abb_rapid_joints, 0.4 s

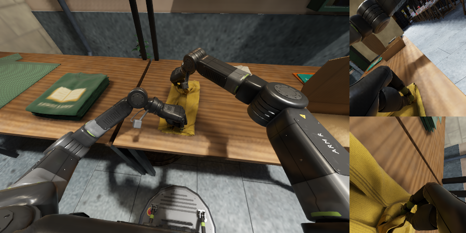R joints 91 4 -84 52 77 -55 -35, 677 43 867, 37 -23 -90, 26 95 -14, 0, tips 7 49 121, 21 47 124, 6 45 63, -10 43 56, -22 42 51. L joints 51 36 -47 111 93 -66 -39, 403 17 852, -2 -34 -94, 4 94 -34, 0, tips 8 -45 124, 17 -46 124, 6 -46 64, -10 -43 56, -22 -42 50. Torso joints 215. Base. Camera 133 11 1293, 60 8 -79, 11 -99 -1
T_ROB_R: MoveAbsJ [91.4,4.1,-83.6,52.4,76.7,-55.0,-34.9], vmax, fine, tool0;
T_ROB_R: g_MoveTo 0.0;
T_ROB_R: Set_thumb [7.4,49.4,121.1];
T_ROB_R: Set_index [20.9,47.4,123.8];
T_ROB_R: Set_middle [6.4,45.3,63.1];
T_ROB_R: Set_ring [-10.0,42.9,55.8];
T_ROB_R: Set_little [-22.0,41.9,50.7];
T_ROB_L: MoveAbsJ [51.0,35.7,-47.0,110.6,93.0,-65.7,-38.7], vmax, fine, tool0;
T_ROB_L: g_MoveTo 0.0;
T_ROB_L: Set_thumb [7.5,-45.0,124.0];
T_ROB_L: Set_index [17.5,-46.0,123.9];
T_ROB_L: Set_middle [6.5,-45.5,63.7];
T_ROB_L: Set_ring [-9.8,-42.9,55.9];
T_ROB_L: Set_little [-21.8,-41.7,50.5];
Set_torso [214.7];
Set_base [0.0,0.0,0.0];

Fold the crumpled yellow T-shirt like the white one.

T_ROB_R: MoveAbsJ [90.5,3.4,-83.9,51.8,75.9,-54.3,-34.8], vmax, fine, tool0;
T_ROB_R: Set_thumb [16.3,59.7,117.4];
T_ROB_R: Set_index [19.6,36.9,118.8];
T_ROB_R: Set_middle [6.4,45.5,63.0];
T_ROB_R: Set_ring [-10.1,43.2,55.7];
T_ROB_R: Set_little [-21.3,41.2,51.2];
T_ROB_L: MoveAbsJ [50.3,35.9,-47.0,110.4,92.9,-65.3,-39.7], vmax, fine, tool0;
T_ROB_L: Set_thumb [16.9,-63.4,117.1];
T_ROB_L: Set_index [20.5,-31.7,116.8];
T_ROB_L: Set_middle [6.5,-44.9,63.3];
T_ROB_L: Set_ring [-9.9,-43.1,55.8];
T_ROB_L: Set_little [-21.5,-41.7,50.4];
Set_base [0.1,-0.1,0.0];
